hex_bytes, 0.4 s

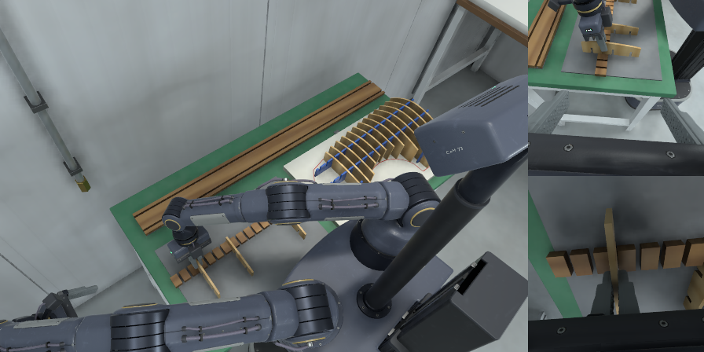R -136 1160 464, 16 97 -21, 80 0 60, 5. L -322 981 269, 61 64 46, 61 0 -79, 110. Base. Camera 1191, 5 83 56, 100 -5 0

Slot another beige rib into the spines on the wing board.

76C8FC5A7800800800FF9800800800800800800000800800800
